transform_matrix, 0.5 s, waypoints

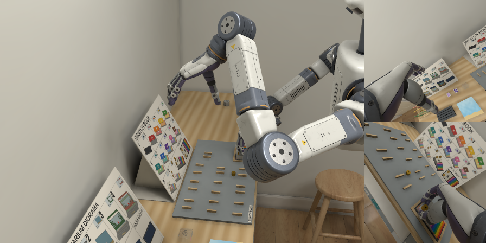R 400 -396 51, -1 0 -100, 91 41 -1, 21, tips 15 29 124, 24 65 125, 6 65 125, -10 40 66, -21 39 60. L 519 248 548, 0 0 -100, -100 0 0, 96, tips 15 12 123, 21 -106 124, 4 -106 125, -13 -107 122, -28 -104 102. Base. Camera 329 1364 1015, 18 -89 -42, -98 -19 -2
right matrix: -0.408 0.913 -0.009 0.400 0.913 0.408 -0.004 -0.396 0.000 -0.010 -1.000 0.051; gripper: 0.021; thumb: 0.015 0.029 0.124; index: 0.024 0.065 0.125; middle: 0.006 0.065 0.125; ring: -0.010 0.040 0.066; little: -0.021 0.039 0.060
left matrix: 0.001 -1.000 0.001 0.519 -1.000 -0.001 0.000 0.248 0.000 -0.001 -1.000 0.548; gripper: 0.096; thumb: 0.015 0.012 0.123; index: 0.021 -0.106 0.124; middle: 0.004 -0.106 0.125; ring: -0.013 -0.107 0.122; little: -0.028 -0.104 0.102
base: 0.000 0.000 0.000

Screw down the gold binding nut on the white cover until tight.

right matrix: -0.831 0.556 -0.002 0.401 0.556 0.831 -0.006 -0.401 -0.002 -0.006 -1.000 0.051; middle: 0.006 0.064 0.125; ring: -0.010 0.039 0.066
left matrix: 0.001 -1.000 0.001 0.519 -1.000 -0.001 0.000 0.247 0.000 -0.001 -1.000 0.548
